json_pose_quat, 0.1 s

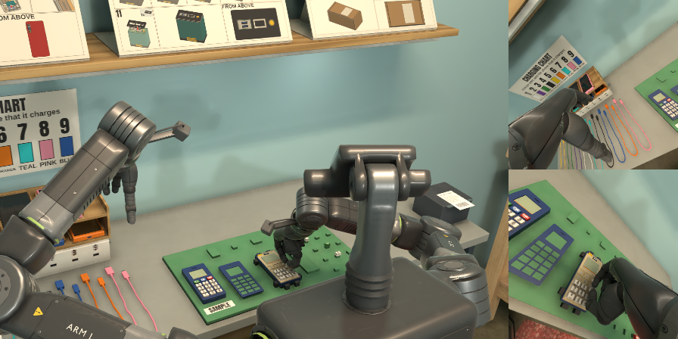R 467 -180 38, -16 -10 -98, 99 -6 -16, 0, tips 18 37 106, 18 57 108, 7 44 67, -10 41 60, -22 40 55. L 481 217 303, 0 0 -100, -100 0 0, 96, tips 15 12 123, 21 -106 124, 4 -106 125, -13 -107 122, -28 -104 102. Base. Camera -423 478 864, 76 -46 -46, -49 -87 6
{"right": {"position": [0.467, -0.180, 0.038], "rotation": [0.020, -0.720, -0.687, 0.094], "gripper": 0.000, "thumb": [0.018, 0.037, 0.106], "index": [0.018, 0.057, 0.108], "middle": [0.007, 0.044, 0.067], "ring": [-0.010, 0.041, 0.060], "little": [-0.022, 0.040, 0.055]}, "left": {"position": [0.481, 0.217, 0.303], "rotation": [0.000, -0.707, 0.707, 0.000], "gripper": 0.096, "thumb": [0.015, 0.012, 0.123], "index": [0.021, -0.106, 0.124], "middle": [0.004, -0.106, 0.125], "ring": [-0.013, -0.107, 0.122], "little": [-0.028, -0.104, 0.102]}, "base": [0.000, 0.000, 0.000]}

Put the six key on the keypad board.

{"right": {"position": [0.466, -0.180, 0.036], "rotation": [0.020, -0.724, -0.683, 0.096], "thumb": [0.018, 0.038, 0.105], "index": [0.019, 0.055, 0.107], "little": [-0.021, 0.040, 0.055]}, "left": {"position": [0.480, 0.216, 0.303], "rotation": [0.001, -0.707, 0.707, 0.001]}}
